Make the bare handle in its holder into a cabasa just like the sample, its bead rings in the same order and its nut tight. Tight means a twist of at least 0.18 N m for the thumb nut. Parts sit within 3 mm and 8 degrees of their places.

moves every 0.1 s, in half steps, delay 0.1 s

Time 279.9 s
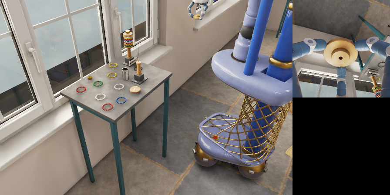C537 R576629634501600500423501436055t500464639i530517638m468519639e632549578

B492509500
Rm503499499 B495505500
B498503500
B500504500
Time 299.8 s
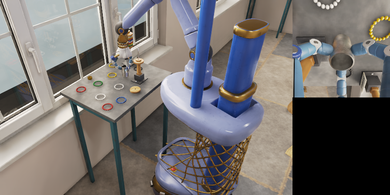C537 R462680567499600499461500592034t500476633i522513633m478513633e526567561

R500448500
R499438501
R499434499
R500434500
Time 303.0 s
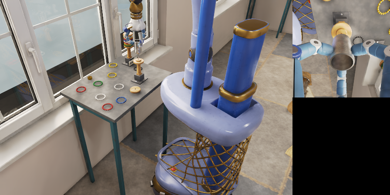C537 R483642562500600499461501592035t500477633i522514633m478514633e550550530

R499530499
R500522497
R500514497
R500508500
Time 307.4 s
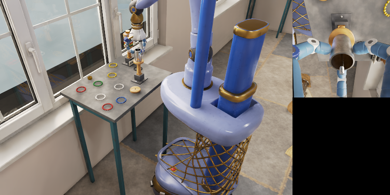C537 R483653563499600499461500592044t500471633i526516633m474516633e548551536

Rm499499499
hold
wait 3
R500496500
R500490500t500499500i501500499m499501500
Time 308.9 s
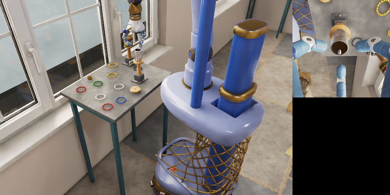C537 R479640562499600499461500592054t500465636i531518636m470517636e549550532

R434500493t500499501
R424508492i501500501m499500501
R418516489
R419526488
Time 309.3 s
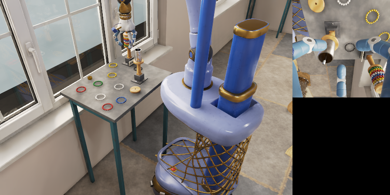C537 R464640560500600499461501592056t500464637i531518637m469518637e539556547

R426538489
R432548489
R436554490
R439558490
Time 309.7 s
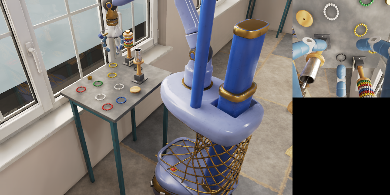C537 R448649557500600499461501592057t500464637i532518638m468518638e524565555

R441562492
R442562493
R442562493
R442562493
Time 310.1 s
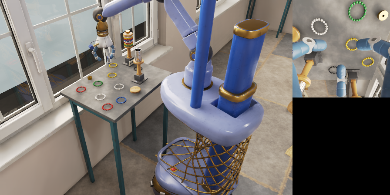C537 R435663556500600499461501592057t500464637i532518638m468518638e510576557

R446560495e448554507
R455560495
R466560497
R476558499
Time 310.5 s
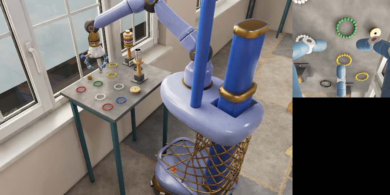C537 R424676554500600499461501592057t500464637i532518638m468518638e499587558

R487554499
R494548500
R499540499
R500532500
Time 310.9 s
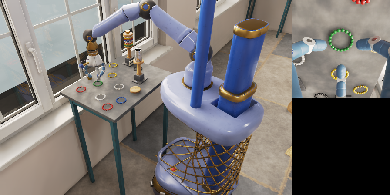C537 R422689554500600499461501592057t500464637i532518638m468518638e495593558

R501522501
R500512500
hold
hold
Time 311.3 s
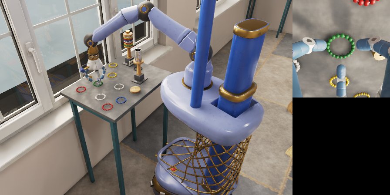C537 R422692554500600499461500592057t500464637i532518638m468518638e495594558

hold
hold
R500506500
R500510500
R500510500
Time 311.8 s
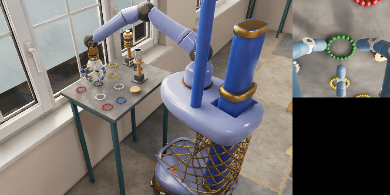C537 R422693554499600499461500592057t500464637i532518638m468518638e494595558

R501510499
R501510499
R500508500t500501499i498499498m502500498
R500506500
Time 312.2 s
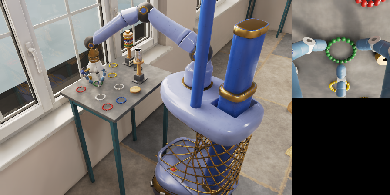C537 R422695554499600499461500592056t500464637i532518638m468518638e494596558

R500506500t500502497i497499497m502499497
R500506500t500502500i498499500m502499500
R499504501t500504499i495497499m505497499
R501504501
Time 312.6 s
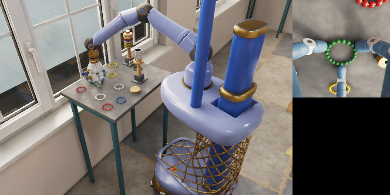C537 R422696554499600499461500592051t500466636i529517636m471517636e493596558

R501506501
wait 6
R500502500
R500498500
R500496500
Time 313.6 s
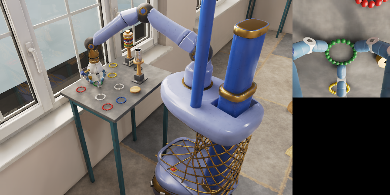C537 R422696554499600499461500592050t500466636i528516636m471517636e494596558

R500492500
R500490500t500503499
R500490500i497499498
Rm503498498
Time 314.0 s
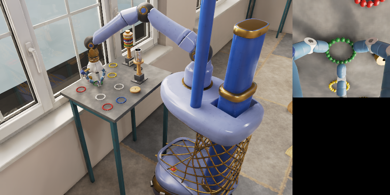C537 R422694554499600499461500592048t500467636i527515635m473516636e494595558

Rt500503498
hold
hold
R500502500t500502499m502497499
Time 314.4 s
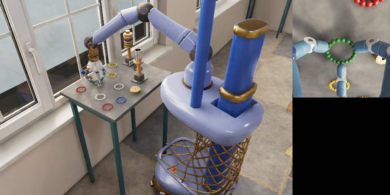C537 R422694554499600499461500592048t500468635i528516635m473517635e494595558

R500506500
R500508500
R500506500e500508506
hold
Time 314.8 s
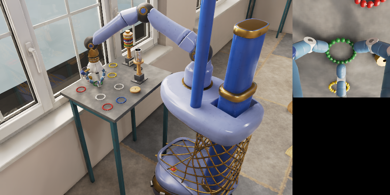C537 R422696554499600499461500592048t500468635i528516635m472516635e494596558

R500502500
hold
R500504500
hold
R500504500
Ri497498499m503499499
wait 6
R500502500
R500500500
R500498500
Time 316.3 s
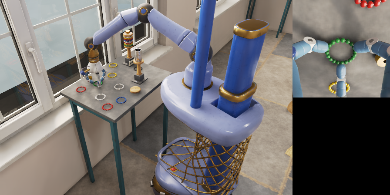C537 R421696554499600499461500592048t500467635i527515635m472516635e494597559

R500496500
R501494499m504499499
R501492499
R500492500
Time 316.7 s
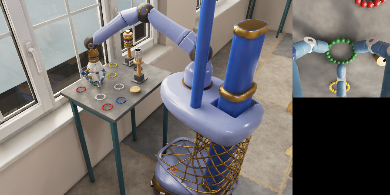C537 R422695553499600499461500592048t500468635i528515635m473516635e494596559

R501492501m503499499
R501494501
hold
hold
